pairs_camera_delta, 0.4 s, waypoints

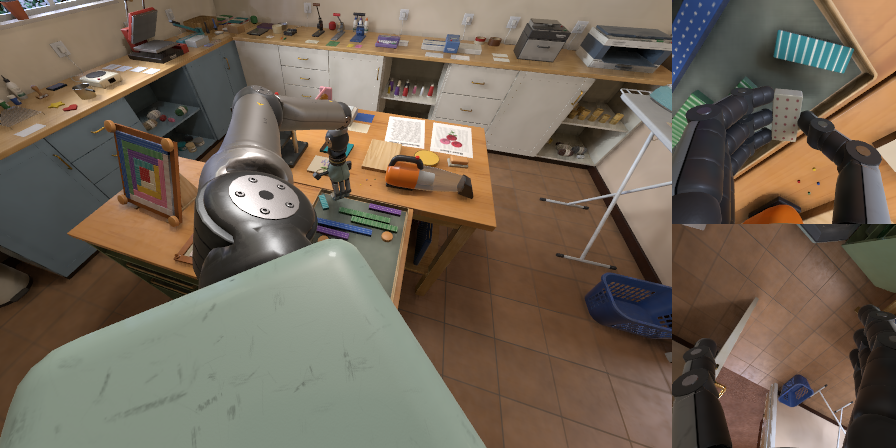R 462 370 72, 0 62 79, -44 -71 55, 126, tips 0 -75 145, 23 74 147, 0 74 147, -23 74 147. L 8 -125 937, 2 65 76, -41 -69 59, 21, tips 0 21 144, 23 -17 146, 0 -17 146, -23 -18 146. Base. Head 64 52. Camera 728, 0 -62 -79

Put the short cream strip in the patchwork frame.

R: position x=-1 y=+0 z=+0 rotation rx=+0.1 ry=+0.0 rz=+0.0 | L: position x=-136 y=+44 z=-44 rotation rx=-4.6 ry=-9.5 rz=-17.7 grip=-15 thumb thumb_x=+0 thumb_y=-11 thumb_z=-4 index index_x=+0 index_y=+5 index_z=-2 middle middle_x=+0 middle_y=+5 middle_z=-2 ring ring_x=+0 ring_y=+4 ring_z=-1 | base forward=+0 left=+0 turn_left=+0.0 | head pan=-0.1 tilt=+0.0
